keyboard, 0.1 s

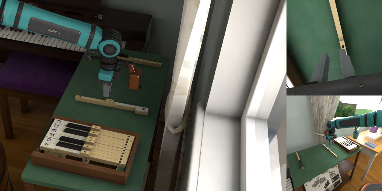R -47 1046 1239, -1 100 0, 21 1 98, 23. Camera 1137, 6 65 76, 100 -9 0

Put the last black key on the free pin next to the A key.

> d4 r1 w24
